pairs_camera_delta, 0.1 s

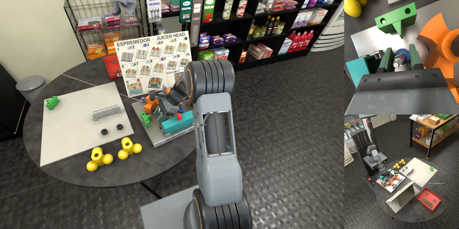R -61 7 807, -58 68 44, -35 -70 62, 36. Base. Head -20 49. Camera 665, 0 -66 -75

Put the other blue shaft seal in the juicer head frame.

position x=+0 y=+0 z=-1 rotation rx=+0.0 ry=+0.0 rz=-0.1 grip=+15
